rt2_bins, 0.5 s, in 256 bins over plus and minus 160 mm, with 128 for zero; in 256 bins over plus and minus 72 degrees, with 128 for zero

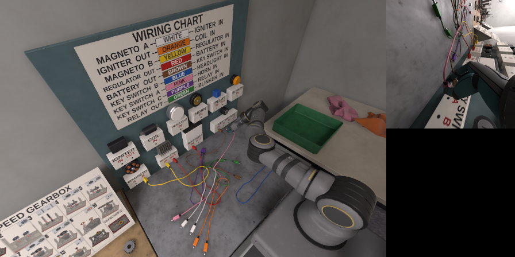R 608 -177 75, 64 -8 -77, 0 99 -10, 0, tips 10 31 104, 17 50 105, 5 38 53. Base. Camera 125 401 800, 60 -40 -69, -62 -78 -8

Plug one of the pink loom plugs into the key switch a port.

0 128 128 128 128 128 128 255 128 119 133 126 137 133 128 128 128 128 128 128
